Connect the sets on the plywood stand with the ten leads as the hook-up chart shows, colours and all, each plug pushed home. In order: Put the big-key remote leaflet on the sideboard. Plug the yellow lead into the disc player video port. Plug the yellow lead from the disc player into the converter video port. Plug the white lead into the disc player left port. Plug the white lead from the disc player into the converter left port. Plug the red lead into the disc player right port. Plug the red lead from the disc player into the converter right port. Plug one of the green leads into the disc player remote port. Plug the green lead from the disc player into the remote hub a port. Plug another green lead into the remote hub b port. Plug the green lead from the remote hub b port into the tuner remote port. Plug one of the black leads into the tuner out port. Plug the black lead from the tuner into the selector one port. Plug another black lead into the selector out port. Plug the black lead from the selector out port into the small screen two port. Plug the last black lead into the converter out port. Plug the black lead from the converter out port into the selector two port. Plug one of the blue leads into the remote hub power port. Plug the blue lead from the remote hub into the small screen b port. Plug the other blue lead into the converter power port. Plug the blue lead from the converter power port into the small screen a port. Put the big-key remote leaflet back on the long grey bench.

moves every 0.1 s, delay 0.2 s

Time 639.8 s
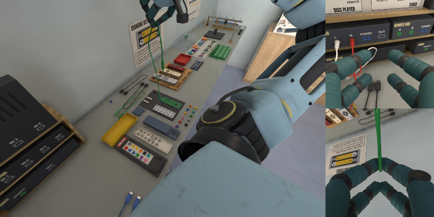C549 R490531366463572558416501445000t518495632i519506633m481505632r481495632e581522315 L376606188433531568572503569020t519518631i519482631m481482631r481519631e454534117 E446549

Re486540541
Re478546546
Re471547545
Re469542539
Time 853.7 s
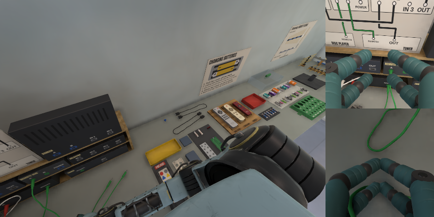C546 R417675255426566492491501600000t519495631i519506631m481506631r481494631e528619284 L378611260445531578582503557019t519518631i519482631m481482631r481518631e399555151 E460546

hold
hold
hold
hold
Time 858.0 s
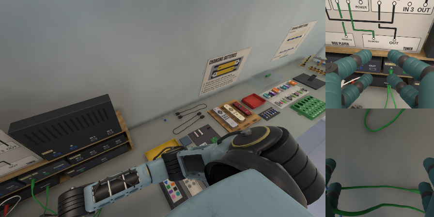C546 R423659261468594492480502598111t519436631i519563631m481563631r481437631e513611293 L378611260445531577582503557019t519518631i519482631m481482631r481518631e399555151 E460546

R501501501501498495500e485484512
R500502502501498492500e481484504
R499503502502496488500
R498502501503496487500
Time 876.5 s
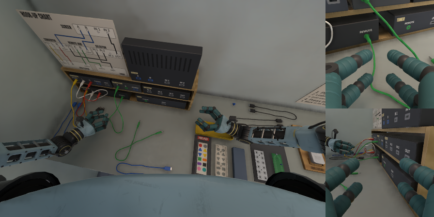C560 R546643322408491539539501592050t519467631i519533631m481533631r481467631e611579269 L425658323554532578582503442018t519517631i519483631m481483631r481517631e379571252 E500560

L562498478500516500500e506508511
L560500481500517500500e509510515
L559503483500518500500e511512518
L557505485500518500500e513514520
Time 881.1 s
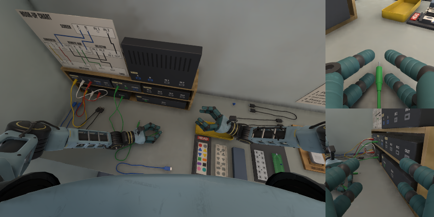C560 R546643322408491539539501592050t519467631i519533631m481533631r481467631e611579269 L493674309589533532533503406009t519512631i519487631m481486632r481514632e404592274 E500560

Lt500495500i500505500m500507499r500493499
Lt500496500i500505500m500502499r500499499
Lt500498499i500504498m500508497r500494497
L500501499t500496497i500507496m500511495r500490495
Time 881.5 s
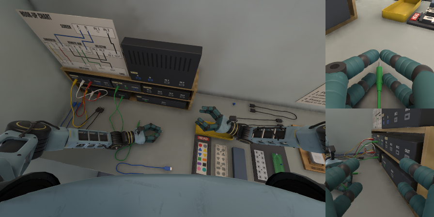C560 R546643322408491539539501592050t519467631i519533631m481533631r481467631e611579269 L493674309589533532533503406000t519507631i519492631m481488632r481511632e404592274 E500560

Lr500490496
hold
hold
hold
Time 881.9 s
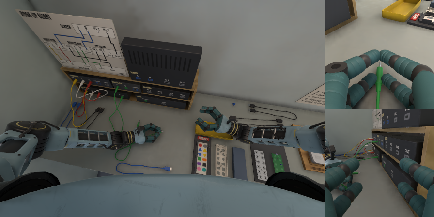C560 R546643322408491539539501592050t519467631i519533631m481533631r481467631e611579269 L493674309589533532533503406000t519506630i519494630m481489632r481510631e404592274 E500560

hold
L501496496t500497499
L503493491499501500500i500505498r500492497
L507492484498504500500m500510496
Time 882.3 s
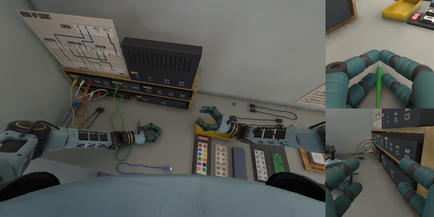C560 R546643322408491539539501592050t519467631i519533631m481533631r481467631e611579269 L493674309589533532533503406000t519506630i519494630m481489632r481510631e404592274 E500560

L510494477497507499500t500497499r500492497
L512497470495509499500m500509496
L513500465495510499500
L514501461494511499500i500504498
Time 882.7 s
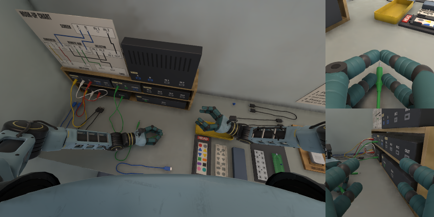C560 R546643322408491539539501592050t519467631i519533631m481533631r481467631e611579269 L496672302591533526528500404000t519506630i519494630m481489632r481510631e403590274 E500560

L515500458495511499500r500492497
L516499457493511499500
L516498458492511499500m500509497
L516497460491511499500t500498499
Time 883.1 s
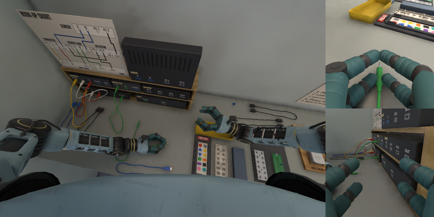C560 R546643322408491539539501592050t519467631i519533631m481533631r481467631e611579269 L500672291593534515518494402000t519506630i519493630m481489632r481510631e404591275 E500560

L514497462490511499500
L510497462490511500500
L506497463492511500500
L501498466494509500500
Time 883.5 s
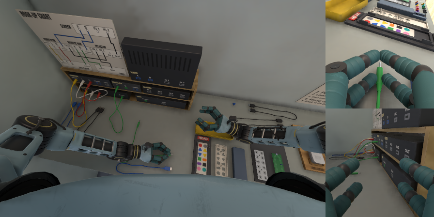C560 R546643322408491539539501592050t519467631i519533631m481533631r481467631e611579269 L505671278594533501506484401000t519506630i519493630m481489632r481510631e407591277 E500560

L498499472
L497499481
L498500489500502500500
hold
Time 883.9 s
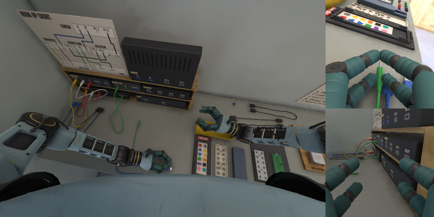C560 R546643322408491539539501592050t519467631i519533631m481533631r481467631e611579269 L505670267594533490497478402000t519506630i519493630m481489632r481510631e408590279 E500560

hold
hold
L499499499500500499500
L499499498500501498500
L499499497500501497500
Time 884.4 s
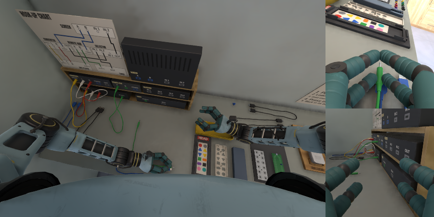C560 R546643322408491539539501592050t519467631i519533631m481533631r481467631e611579269 L505670266594533489496478402000t519506630i519493630m481489632r481510631e408590279 E500560

L499500498500501496500
L499500498500501495500
L499500498500502495500
L499500498500502496500
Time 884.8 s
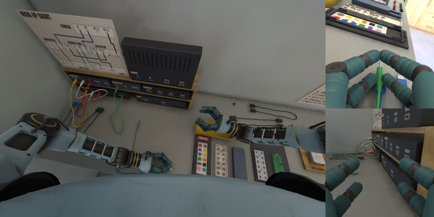C560 R546643322408491539539501592050t519467631i519533631m481533631r481467631e611579269 L505670266594531488495478403000t519506630i519493630m481489632r481510631e409591279 E500560

L499500498500501497500
hold
hold
L500499499500500499500
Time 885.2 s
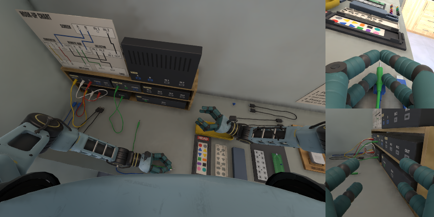C560 R546643322408491539539501592050t519467631i519533631m481533631r481467631e611579269 L505670265596526486492478403000t519506630i519493630m481489632r481510631e410592279 E500560

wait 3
Lr500493497
L499500499i500503499m500508497
L499501500t500498499m500507497r500494498
Lt500499499
L499502499i500503499
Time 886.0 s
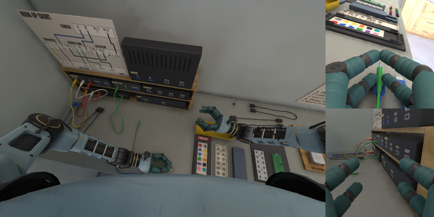C560 R546643322408491539539501592050t519467631i519533631m481533631r481467631e611579269 L505670265596525486492478403000t519506630i519493630m481489632r481510631e411592279 E500560

L499502499t500499500r500494498
Li500502499
Lm500506498
L499501500r500494498
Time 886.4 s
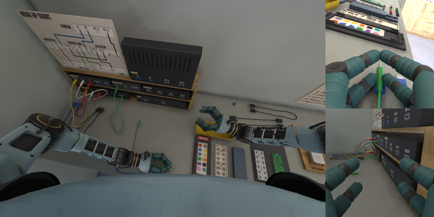C560 R546643322408491539539501592050t519467631i519533631m481533631r481467631e611579269 L505671265596525486492478403000t519507630i519493630m481489632r481511632e411592279 E500560

hold
L499502499
hold
L499502500
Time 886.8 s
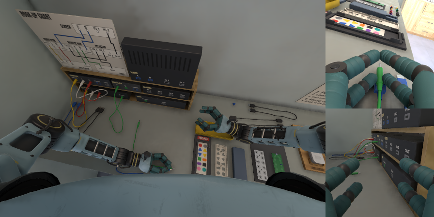C560 R546643322408491539539501592050t519467631i519533631m481533631r481467631e611579269 L505671265596525486492478403000t519507631i519493630m481489632r481511632e411592279 E500560

L499502500
L499503500
hold
L500502499
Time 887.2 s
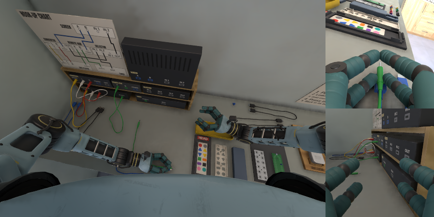C560 R546643323408491539539501592050t519467631i519533631m481533631r481467631e611579269 L505671266596525486492478403000t519507631i519493630m481490632r481512632e411593279 E500560

L499502499
hold
hold
hold
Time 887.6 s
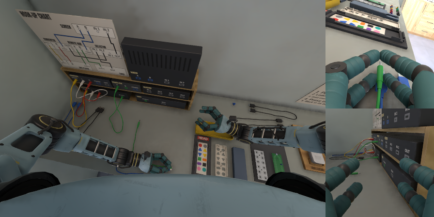C560 R546643322408491539539501592050t519467631i519533631m481533631r481467631e611579269 L505672265596525486492478403000t519507631i519493630m481490632r481511632e412593279 E500560

Lt500497499i500504498m500507497r500492497
L499500499t500494497i500509495m500512494r500487494
Lt500491495i500514493m500517491r500482491
hold
Lt500492496
Lm500515493
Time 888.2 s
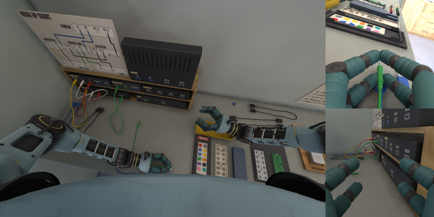C560 R546643322408491539539501592050t519467631i519533631m481533631r481467631e611579269 L505672265596525486492478403000t519505630i519494630m481492630r481510631e412593279 E500560

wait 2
L499491500
L498483502
L493475509502495500500
L488474516504491500500
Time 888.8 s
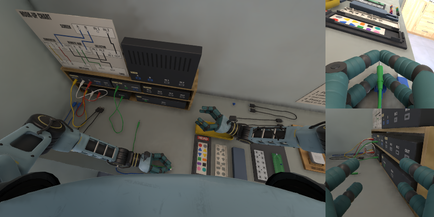C560 R546643322408491539539501592050t519467631i519533631m481533631r481467631e611579269 L504671266596525486492478403000t519505630i519494630m481492631r481510631e411593279 E500560

L480476526505487500500
L474480534506485500500
L469484543506483500500
L467486547506483499500
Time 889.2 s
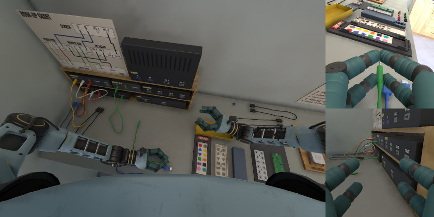C560 R546643322408491538539501592050t519467631i519533631m481533631r481467631e611579269 L499662273596526499504483402000t519505630i519494630m481492631r481510631e400586276 E500560

L465487547507483499500
L465487545507483500500
L466486541506482501500
L468485537504480501500
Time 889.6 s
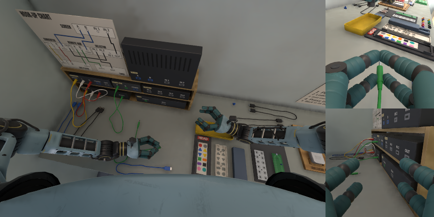C560 R546643322408491539539501592050t519467631i519533631m481533631r481467631e611579269 L490659287595526516520489403000t519505630i519494630m481492631r481510631e394583272 E500560

L469485535503479501500
L470485533503479502500
L470485532503479502500e486492481
L471485531503478502500e488492483
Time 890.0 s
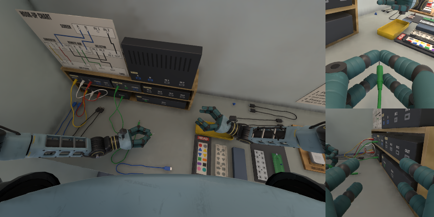C560 R546643322408491539539501592050t519467631i519533631m481533631r481467631e611579269 L480654300589526537540494409000t519505630i519494630m481492631r481510631e388579266 E500560

L472485530503478502500e490494484
L473485530503478502500
L473486529503478502500
L473487530503478502500
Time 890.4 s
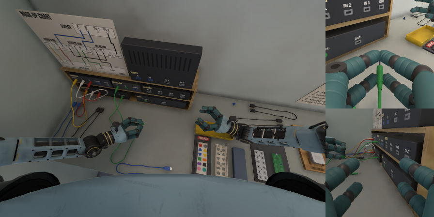C560 R546643322408491539539501592050t519467631i519533631m481533631r481467631e611579269 L471650311577527558560497420000t519505630i519494630m481492631r481510631e383576260 E500560

L473487530503478502500
L473488530502478502500
L474488531502478502500
L475489534502479502500
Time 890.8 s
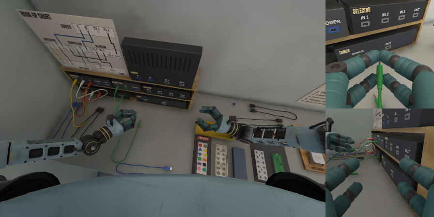C560 R546643322408491539539501592050t519467631i519533631m481533631r481467631e611579269 L463645321561526575577501437000t519505630i519494630m481492631r481509631e381575256 E500560

L475490538502479503500
L476492542502478503500
L478493545502479504500
L481494547501480503500
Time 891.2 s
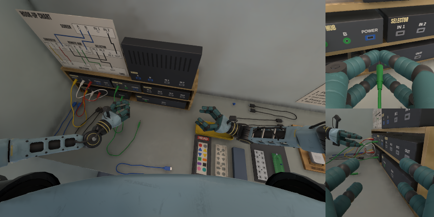C560 R546643323408491539539501592050t519467631i519533631m481533631r481467631e611579269 L454642333541526587590504456000t519505630i519494630m481492631r481509631e381576256 E500560

L488496542501486502500
L494498535
L498499522500496501500e509503514
hold
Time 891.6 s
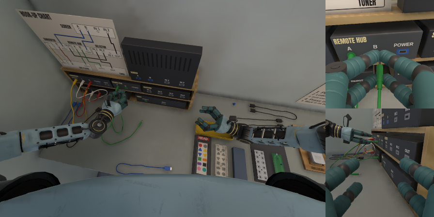C560 R546643322408491539539501592050t519467631i519533631m481533631r481467631e611579269 L448641348523526594596507474000t519505630i519494630m481492631r481509631e385578260 E500560

hold
hold
hold
hold
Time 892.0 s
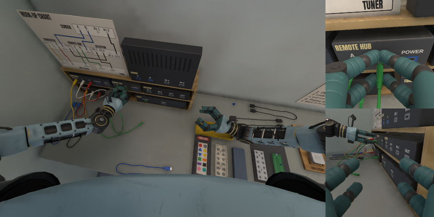C560 R546643322408491539539501592050t519467631i519533631m481533631r481467631e611579269 L448641352521526594597508476000t519505630i519494630m481492631r481509631e387579263 E500560

L501500500t500493497i500512494m500514493r500485493
L502500500499499500500t500494497i500510495m500513494r500487494
L502501500498498500500t500495498i500509496m500511495r500488495
L503502500498497500500t500496498i500508496r500489495
L503503500497497500500i500507497m500510496r500490496
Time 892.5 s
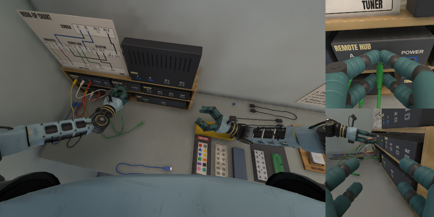C560 R546643322408491539539501592050t519467631i519533631m481533631r481467631e611579269 L448641353520527594597508477000t519505630i519494630m481492631r481509631e387580264 E500560

L503504499497497500500t500496498m500509496
L502503499497497501500i500506497r500491496
Lm500509496
L501501500t500496499i500506498
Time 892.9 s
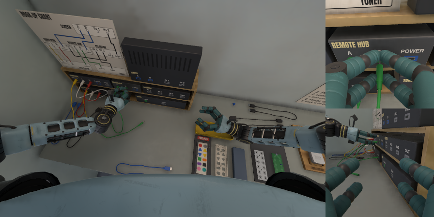C560 R546643322408491539539501592050t519467631i519533631m481533631r481467631e611579269 L449642353517529594598507480000t519506630i519494630m481492631r481509631e388580265 E500560

Lm500508497
Lt500497499
hold
hold
